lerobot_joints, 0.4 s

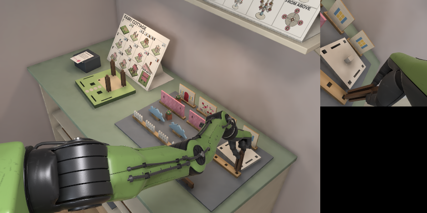R joints 31 45 32 -53 34, 426 -707 951, -31 -17 -94, 48 -88 0, 5, tips 15 32 124, 16 59 125, 6 45 62, -10 42 56. Torso joints 874. Base. Camera -292 -225 1859, 75 -17 -64, -22 -98 1
{"j1.pos": 31.4, "j2.pos": 44.9, "j3.pos": 32.4, "j4.pos": -53.2, "j5.pos": 33.6, "grip.pos": 5, "thumb_x.pos": 15.0, "thumb_y.pos": 31.9, "thumb_z.pos": 123.8, "index_x.pos": 15.7, "index_y.pos": 59.3, "index_z.pos": 124.8, "middle_x.pos": 6.1, "middle_y.pos": 44.7, "middle_z.pos": 62.3, "ring_x.pos": -10.0, "ring_y.pos": 42.1, "ring_z.pos": 56.1, "t1.pos": 874.5, "forward.pos": 0.0, "left.pos": 0.0, "turn_left.pos": 0.0}

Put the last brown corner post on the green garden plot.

{"j1.pos": 29.9, "j2.pos": 45.9, "j3.pos": 38.9, "j4.pos": -59.4, "j5.pos": 34.0, "grip.pos": 0, "thumb_x.pos": 17.0, "thumb_y.pos": 50.4, "thumb_z.pos": 117.4, "index_x.pos": 18.6, "index_y.pos": 42.7, "index_z.pos": 118.1, "middle_x.pos": 6.0, "middle_y.pos": 44.7, "middle_z.pos": 62.2, "ring_x.pos": -9.9, "ring_y.pos": 42.1, "ring_z.pos": 56.0, "t1.pos": 874.5, "forward.pos": -0.2, "left.pos": 0.0, "turn_left.pos": 0.0}
